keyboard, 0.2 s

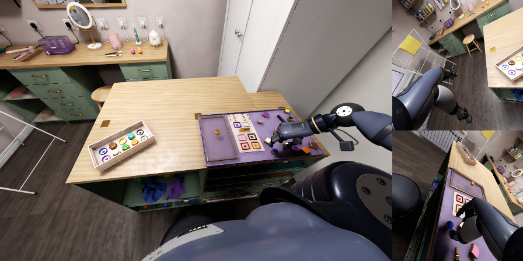R 347 480 297, 0 100 1, -98 -1 22, 23, tips 15 21 125, 15 74 126, 7 44 75, -10 40 66, -22 39 59. L -514 226 73, 0 100 0, 60 0 -80, 96, tips 15 12 123, 21 -106 124, 4 -106 125, -13 -107 122, -28 -104 102. Camera 535, 0 78 62, 100 0 0

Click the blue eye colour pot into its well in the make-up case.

R> f15 x1
